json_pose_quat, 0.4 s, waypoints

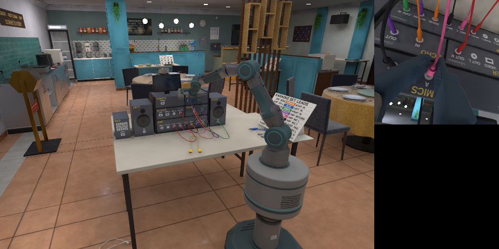R 627 387 1040, 64 7 -76, -11 99 -1, 13. Base. Camera -1018 755 1511, 91 -19 -36, -21 -98 -1
{"arm": {"position": [0.627, 0.387, 1.040], "rotation": [0.342, -0.055, 0.938, 0.016], "gripper": 0.013}, "base": [0.000, 0.000, 0.000]}

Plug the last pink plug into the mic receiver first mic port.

{"arm": {"position": [0.638, 0.389, 1.039], "rotation": [0.340, -0.056, 0.939, 0.016], "gripper": 0.000}}
